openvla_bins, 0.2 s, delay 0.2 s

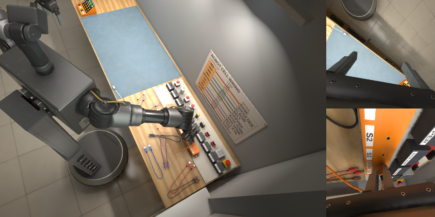R 206 236 1356, 34 74 58, 68 -62 39, 11. L -640 -533 1135, -11 44 89, -80 -57 18, 110. Base. Camera 1360, 11 -44 -89

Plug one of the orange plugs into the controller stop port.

129 129 130 132 124 131 0 128 128 128 128 128 128 255 128 128 128
